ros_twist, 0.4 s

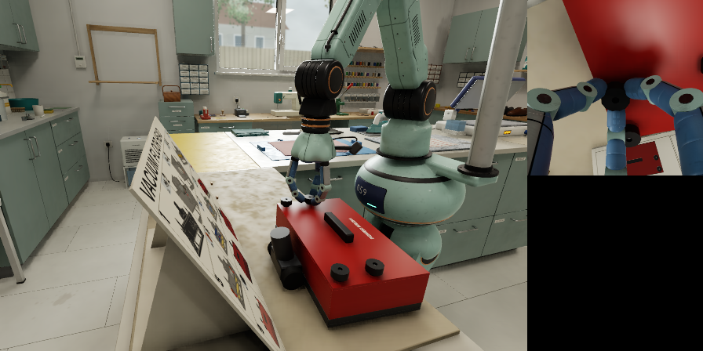R 406 187 103, 0 0 -100, 76 65 0, 19, tips 0 -17 147, 15 9 146, -15 10 146. Base. Camera 690 705 353, -30 -90 -33, -95 31 2

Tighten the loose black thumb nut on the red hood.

twist: {linear: {x: -0.002, y: -0.001, z: 0.000}, angular: {x: -0.01, y: 0.00, z: -2.05}}
gripper: {position: 0.005}
thumb: {thumb_x: 0.000, thumb_y: 0.000, thumb_z: 0.000}
index: {index_x: 0.000, index_y: 0.000, index_z: 0.000}
middle: {middle_x: -0.002, middle_y: -0.003, middle_z: -0.001}
cmd_vel: {linear: {x: 0.000, y: 0.000}, angular: {z: 0.000}}
